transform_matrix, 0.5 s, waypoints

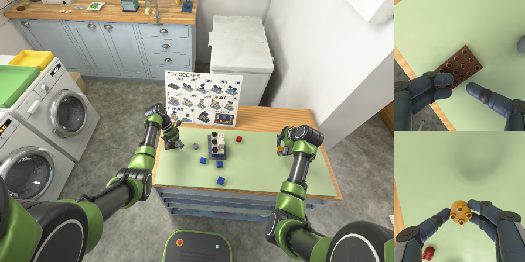R 572 -370 93, 0 -2 -100, -99 -16 0, 24, tips 0 -21 145, 12 21 147, -12 20 147. L 578 177 37, 0 0 -100, -49 -87 0, 19, tips 0 18 130, 12 -17 130, -12 -18 131. Base. Camera 106 6 884, 56 5 -83, 9 -100 0
right matrix: 0.162 -0.987 0.004 0.572 -0.987 -0.162 -0.017 -0.370 0.017 -0.002 -1.000 0.093; gripper: 0.024; thumb: 0.000 -0.021 0.145; index: 0.012 0.021 0.147; middle: -0.012 0.020 0.147
left matrix: 0.872 -0.489 0.003 0.578 -0.489 -0.872 -0.001 0.177 0.003 -0.001 -1.000 0.037; gripper: 0.019; thumb: 0.000 0.018 0.130; index: 0.012 -0.017 0.130; middle: -0.012 -0.018 0.131
base: 0.000 0.000 0.000

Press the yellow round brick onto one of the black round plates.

right matrix: 0.560 -0.828 0.002 0.525 -0.828 -0.560 -0.022 -0.166 0.019 0.011 -1.000 0.111; gripper: 0.011; thumb: 0.000 -0.015 0.143; index: 0.012 0.015 0.145; middle: -0.012 0.016 0.145
left matrix: 0.872 -0.489 0.003 0.578 -0.489 -0.872 0.000 0.177 0.003 -0.001 -1.000 0.037; thumb: 0.000 0.018 0.129
